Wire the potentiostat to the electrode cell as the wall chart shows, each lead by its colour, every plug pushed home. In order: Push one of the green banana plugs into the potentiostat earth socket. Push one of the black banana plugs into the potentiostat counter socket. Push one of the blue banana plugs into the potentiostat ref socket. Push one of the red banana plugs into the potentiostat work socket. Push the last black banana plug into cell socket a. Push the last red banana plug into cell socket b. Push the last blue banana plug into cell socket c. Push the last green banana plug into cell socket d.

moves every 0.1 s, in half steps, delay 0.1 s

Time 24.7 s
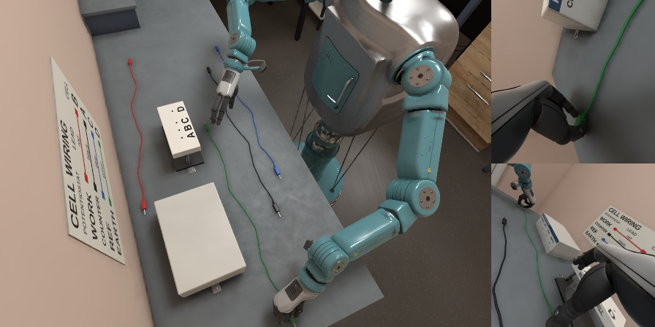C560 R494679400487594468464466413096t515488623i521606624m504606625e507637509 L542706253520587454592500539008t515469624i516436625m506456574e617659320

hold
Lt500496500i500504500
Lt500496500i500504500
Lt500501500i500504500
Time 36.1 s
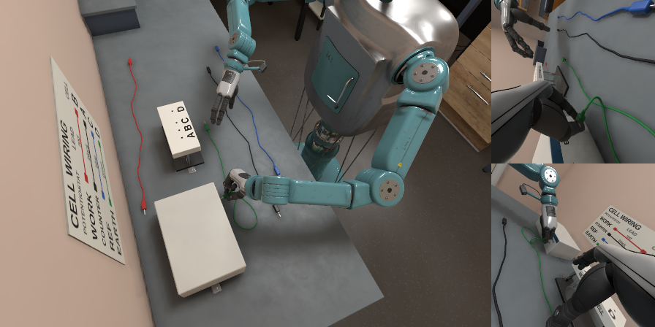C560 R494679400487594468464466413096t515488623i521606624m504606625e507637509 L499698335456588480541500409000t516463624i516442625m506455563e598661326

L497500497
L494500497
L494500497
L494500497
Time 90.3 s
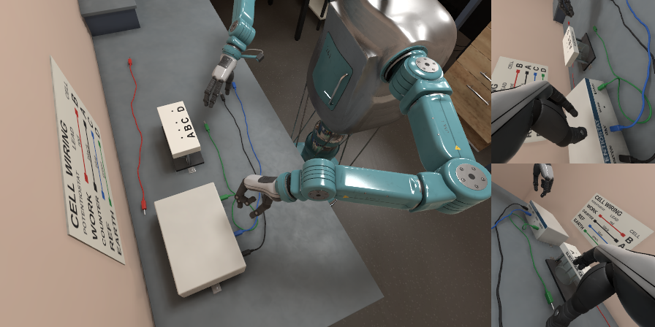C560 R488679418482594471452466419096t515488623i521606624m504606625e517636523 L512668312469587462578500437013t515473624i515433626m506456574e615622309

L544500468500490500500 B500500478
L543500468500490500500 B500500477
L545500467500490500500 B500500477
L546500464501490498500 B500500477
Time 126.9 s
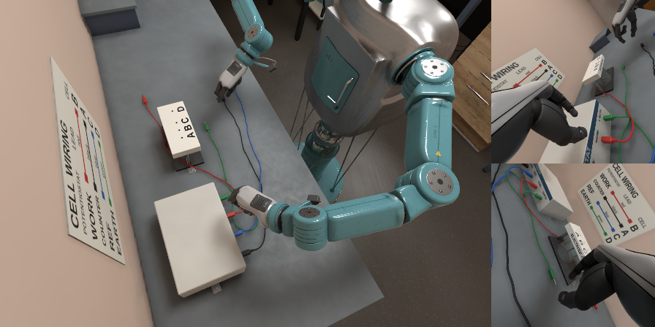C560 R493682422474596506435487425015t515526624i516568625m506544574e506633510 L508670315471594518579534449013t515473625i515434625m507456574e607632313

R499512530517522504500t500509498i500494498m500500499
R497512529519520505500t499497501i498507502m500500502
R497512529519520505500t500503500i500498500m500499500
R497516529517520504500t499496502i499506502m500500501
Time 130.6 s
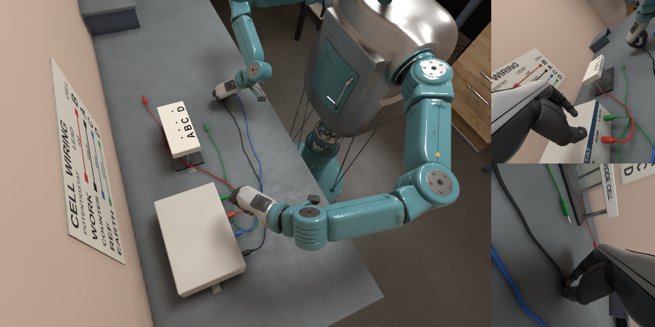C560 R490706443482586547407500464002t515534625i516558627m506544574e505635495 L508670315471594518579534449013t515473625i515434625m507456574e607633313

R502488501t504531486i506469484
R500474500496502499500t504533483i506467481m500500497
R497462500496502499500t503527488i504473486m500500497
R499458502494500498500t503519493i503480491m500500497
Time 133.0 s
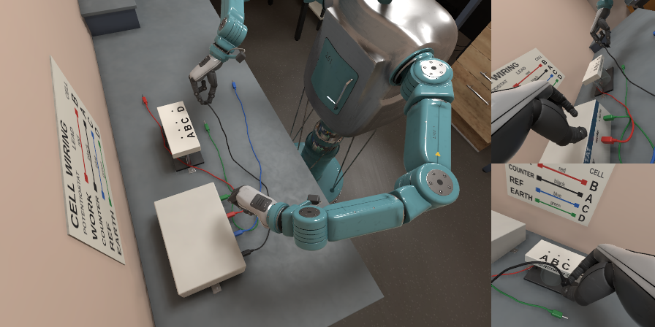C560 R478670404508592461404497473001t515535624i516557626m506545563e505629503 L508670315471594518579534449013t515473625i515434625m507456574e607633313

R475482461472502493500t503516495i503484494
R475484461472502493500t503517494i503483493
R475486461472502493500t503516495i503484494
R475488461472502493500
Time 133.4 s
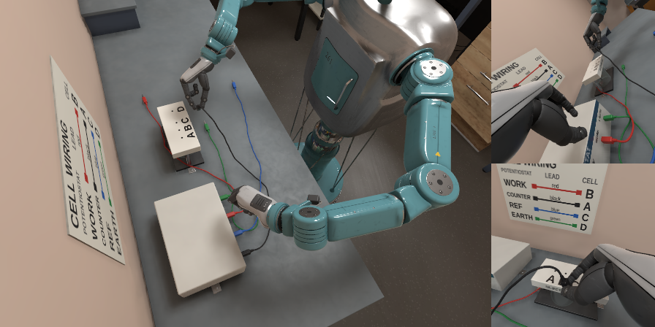C560 R473665395513582444403498474001t516535624i516557626m506545563e505632501 L508670315471594518579534449013t515473625i515434625m507456574e607633313

R474490463472502493500t502517494i503483493
R475492464472502493500t502516494i502484493
R474496466472502493500t502517494i502483493
R476500467474504491500t503516494i503484494
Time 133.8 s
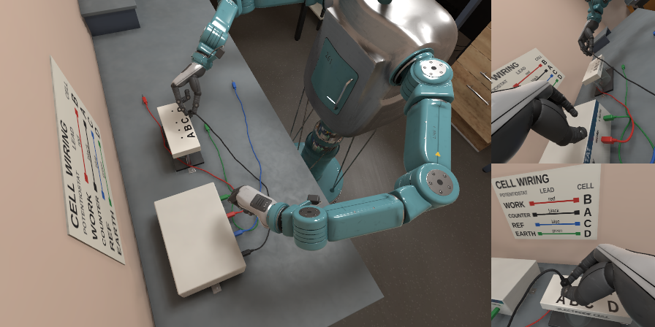C560 R469663387516570431403498476001t515535624i516557626m506545563e506637497 L508670315471594518579534449013t515473625i515434625m507456574e607633313

R477506471477504494500
R479514475481502495500t503519493i503481493
R481524479484500497500t502515495i502484494
R485532480487502497500
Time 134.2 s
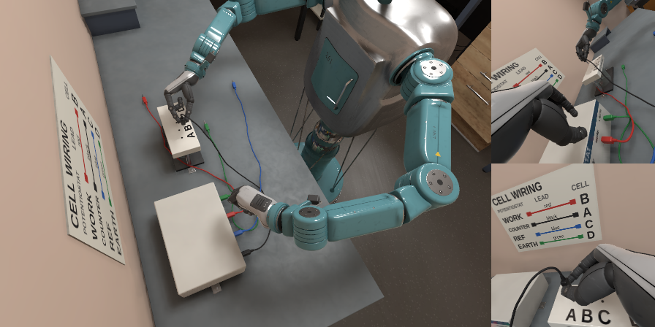C560 R463664380519556419403500477001t516535624i516558626m506545563e507642492 L508670315471594518579534449013t515473625i515434625m507456574e607633313

R487532484490502497500
R490526487491502498500
R494516495
R498506499497500500500
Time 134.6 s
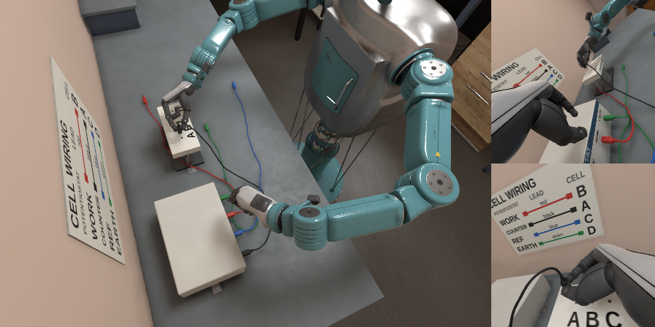C560 R461670377519549415402500478001t516535624i518558626m506545563e508646488 L508670315471594518579534449013t515473625i515434625m507456574e607633313

hold
hold
hold
R499502502501500498500
R499506502501500496500
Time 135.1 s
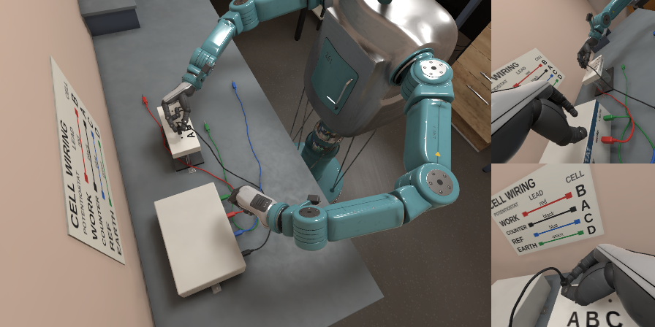C560 R461670376519549415402499478001t516535624i518558626m506545563e509647488 L508670315471594518579534449013t515473625i515434625m507456574e607633313

R499506504502500494500
R500506503
R499506504503500497500
R500506503503500497500t504515495i501483493
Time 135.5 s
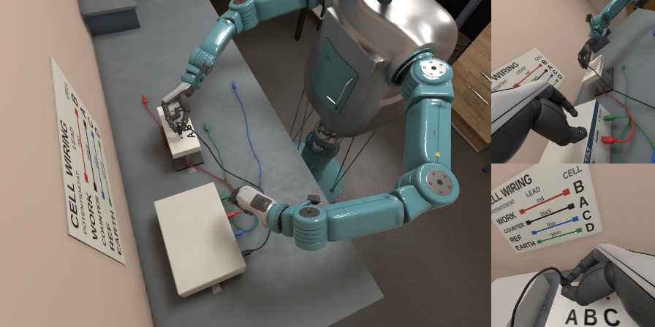C560 R461671377520549415402503478001t516535624i518558626m506545563e508646488 L508670315471594518579534449013t515473625i515434625m507456574e607633313

hold
R500502500
hold
hold
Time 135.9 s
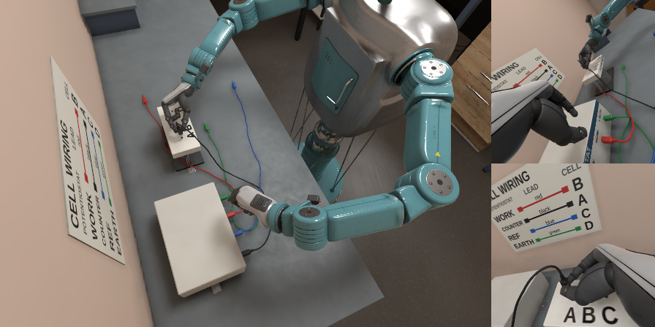C560 R461672378521550416402504478001t517535624i517557626m506545563e508646488 L508670315471594518579534449013t515473625i515434625m507456574e607633313

hold
hold
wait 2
Rt501516495i502484494
L505500504
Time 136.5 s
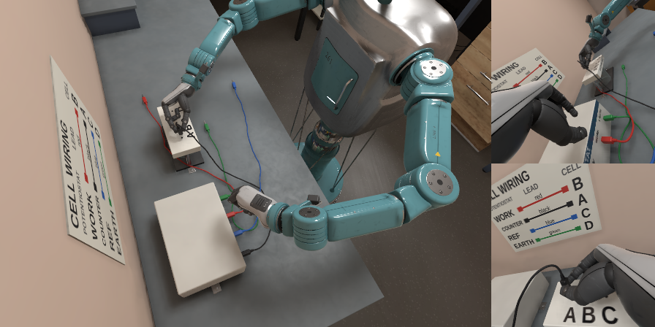C560 R461672378521550416402504478001t518535624i517557626m506545563e508646488 L508670315471594518579534449013t515473625i515434625m507456574e607633313

L514500511502498501500
L526498519502496501500
L532496524500494500500
L534496525500494500500
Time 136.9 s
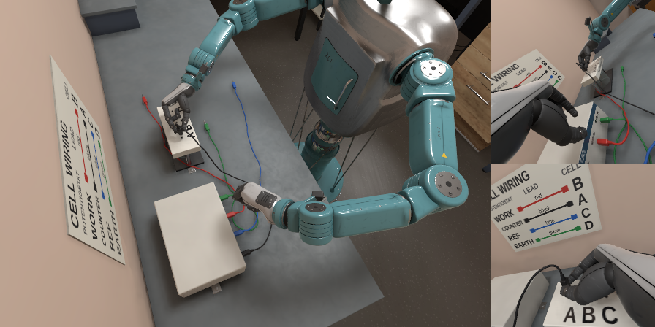C560 R461672378521550416402504478001t517535624i516557626m506545563e508646488 L512669318470594518580535451013t515473625i515434625m507456574e611633312

L534496525501494498500
L532498524501496498500e541484495
L529498521500496500500
Rt500515495 L520498517
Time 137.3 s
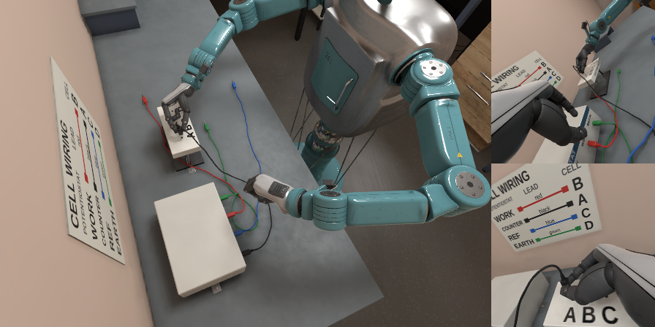C560 R461672378521550416402504478001t517535624i516557626m506545563e508646488 L518669323470594517582534454013t515473625i515434625m507456574e621630310

L511500509
R500500500 L503500503
hold
hold
hold
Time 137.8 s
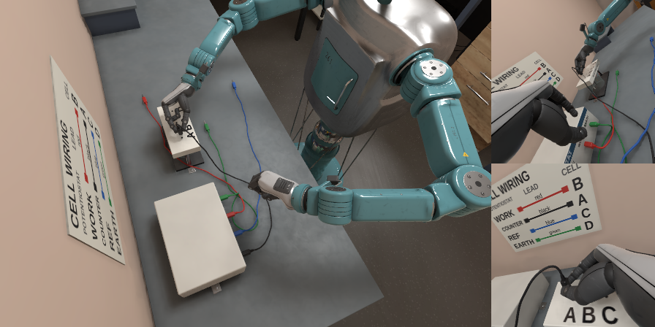C560 R461672378521550416402504478001t516535624i516557626m506545563e508646488 L520668325470594516582535455013t515473625i515434625m507456574e624629310

hold
hold
R498502499
hold
R498502499
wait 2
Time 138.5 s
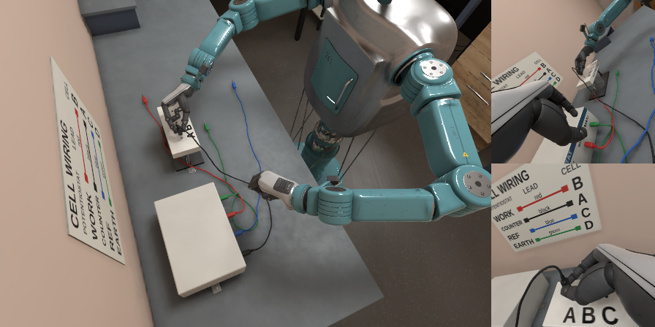C560 R460673377521550416402504478001t516535624i516557626m506545563e508646488 L520668325470594517582535455013t515473625i515434625m507456574e624629310

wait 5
R498502499
R498504499
R500504500
hold
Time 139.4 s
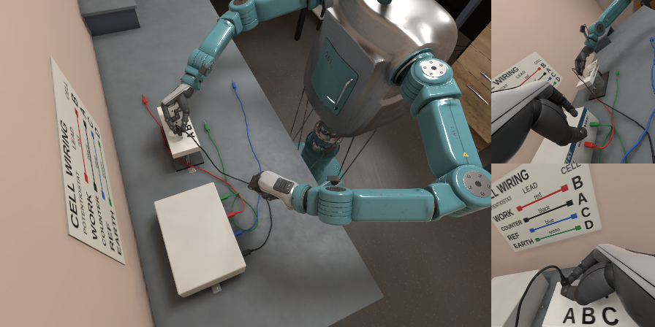C560 R460673377521550416402504478001t516535624i516557626m506545563e508646487 L520668325470594517582535455013t515473625i515434625m507456574e624629310

R500504500
hold
R500502500
hold
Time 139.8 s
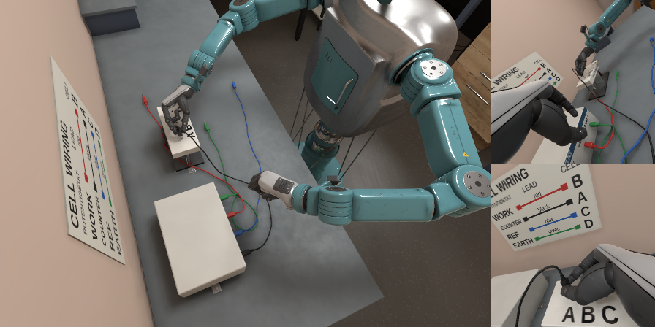C560 R460674377521550416402504478001t516535624i516557626m506545563e509647487 L520668325470594517582535455013t515473625i515434625m507456574e624629310

Rt500515495
hold
R500502500
R500504500
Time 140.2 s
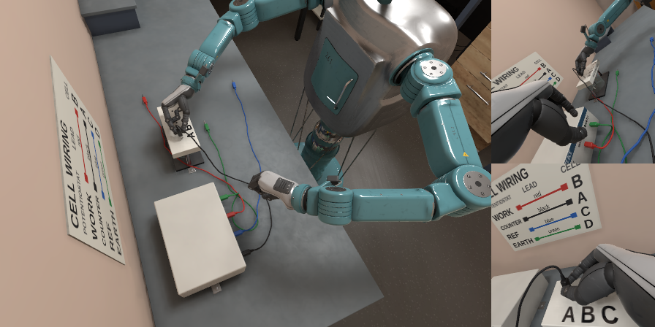C560 R460674377521550416402504478001t516535624i516557626m506545563e508647487 L520668325470594517582535455013t515473625i515434625m507456574e624629310

R500508500
R502510501
R502512501501500498500t500517494i503482493
R502514501t501520492i504479491
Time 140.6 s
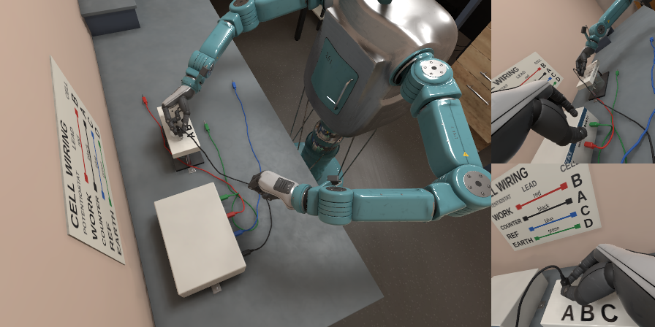C560 R460675377521549416402504478001t516535624i516557626m506545563e509647487 L520668325470594516582535455013t515473625i515434625m507456574e624629310

R503516500t501524490i504476489
R503518500t501527488i505473487
R500516500t502529486i506470484
R500514500t503532484i506467482
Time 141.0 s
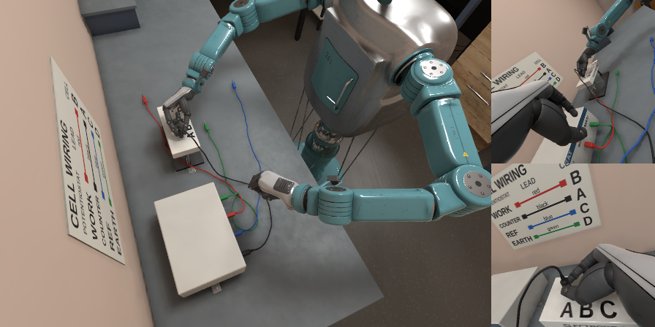C560 R461676377521549416402505478001t516536624i517557626m506545563e509648487 L520668325470594516582535455013t515473625i515434625m507456574e624629310

hold
R500514500
R500516500
R500518500
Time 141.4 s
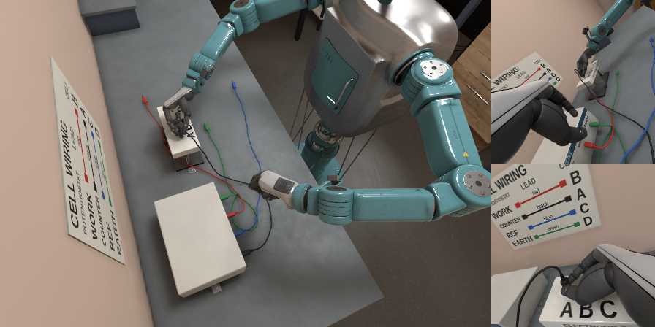C560 R461676377521549415402504478000t516536624i516557626m506545563e509648487 L521668325470594516582535455013t515473625i515434625m507456574e624629310

R500520500
R500522500
hold
hold
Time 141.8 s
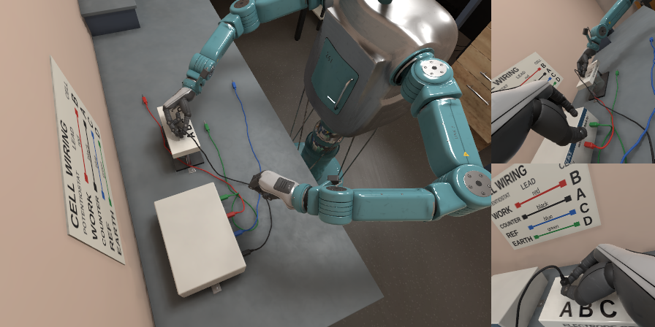C560 R461677377521549415402504478000t517536624i516557626m506545563e509648487 L521668325470594516582535455013t515473625i515434625m507456574e624629310

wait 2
R499516502
R499512502
R500508500
R500506500
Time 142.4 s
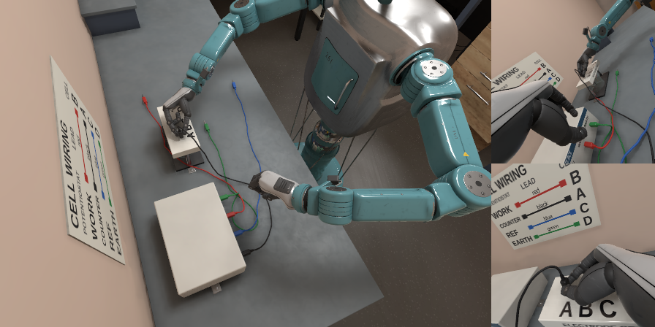C560 R461677378521549415403504478000t516536624i516557626m506545563e509648487 L521668325470594516582535455013t515473625i515434625m507456574e624629310

R500504500
hold
R499504502
hold
hold
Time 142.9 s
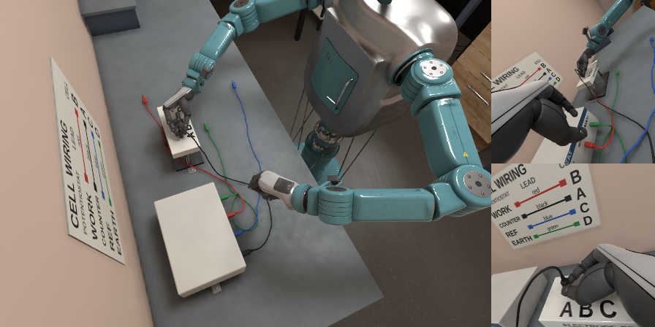C560 R461677378521550416403505478000t516536624i516557626m506545563e509648487 L520668325470594516582535455013t515473625i515434625m507456574e624629310

R502508501
R503512500
R503514500
R502518501
R502520501501500498500
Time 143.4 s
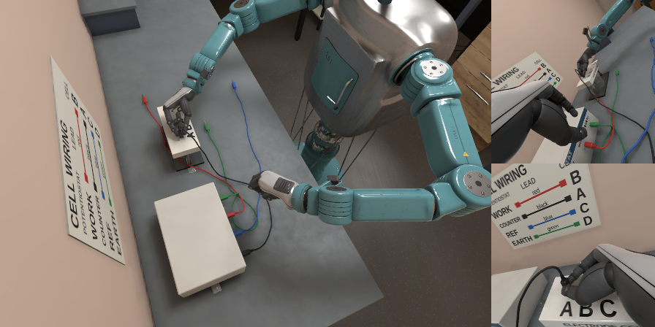C560 R461677378521549415402504478000t516536624i516557626m506545563e509648487 L520668325470594516582535455013t515473625i515434625m507456574e624629310

R502522501
R502522501
R503524500
R503522500
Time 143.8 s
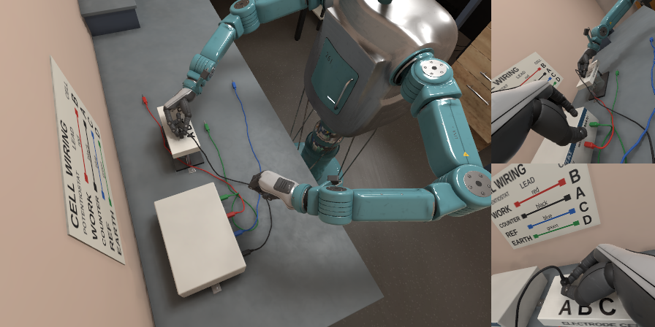C560 R461678378521549415402504478000t516536624i516557626m506545563e509649487 L521668325470594516582535455013t515473625i515434625m507456574e624629310

R503520500
hold
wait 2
R503514500
R503510500
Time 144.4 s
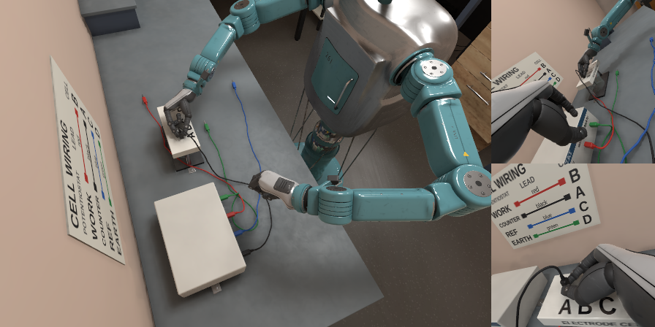C560 R461678378521548415402504478000t516536624i516557626m506545563e509649487 L521668325470594516582535455013t515473625i515434625m507456574e624629310

R503504500
R502500501
R502498501
R502496501
